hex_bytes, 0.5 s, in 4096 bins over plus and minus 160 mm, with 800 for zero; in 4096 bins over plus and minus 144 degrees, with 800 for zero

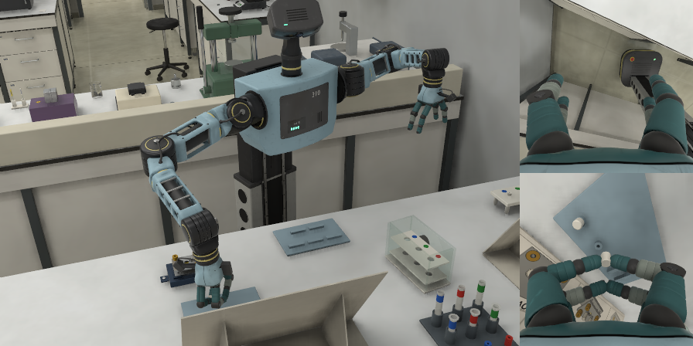R -137 933 1046, 13 99 -4, 25 1 97, 6, tips 19 -12 108, 19 11 109, -19 6 106, -19 -6 106. L 535 777 1732, 0 100 0, -81 0 -59, 112, tips 19 66 131, 19 -66 131, -19 -66 131, -19 66 131. Base. Camera 988, -2 48 88, 100 4 0

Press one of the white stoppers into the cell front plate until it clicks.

B1AD3772D7D48006E0FFF8008008008008008008008008008008008007FB8017FE800800800000800800800800800800800800800800800800800800800
